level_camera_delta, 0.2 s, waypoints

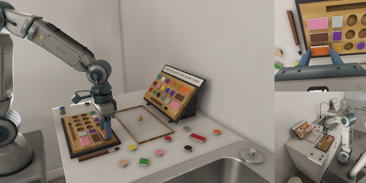R -131 406 658, 0 100 1, -42 -1 91, 55. Base. Camera 447, -1 36 93, 100 4 0

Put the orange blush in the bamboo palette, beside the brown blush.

R500501500500500500497 B500500500
